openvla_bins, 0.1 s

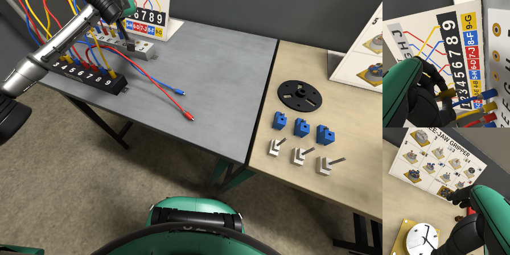R 516 -65 66, 2 49 87, 58 -72 39, 96, tips 15 -12 123, 21 106 124, 4 106 125, -13 107 122, -28 104 102. L -265 -410 530, -66 -29 70, -66 66 -35, 2, tips 18 -34 106, 18 -57 108, 6 -45 62, -10 -43 55, -22 -42 51. Base. Head 5 48. Camera 382, -2 -49 -87

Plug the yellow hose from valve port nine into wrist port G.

128 128 128 128 128 128 255 128 128 128 128 128 128 128 128 128 128 128 128 128 128 128 129 132 136 130 126 129 0 128 129 129 128 128 128 128 128 128 128 128 128 128 128 128 128 128 128 128 128
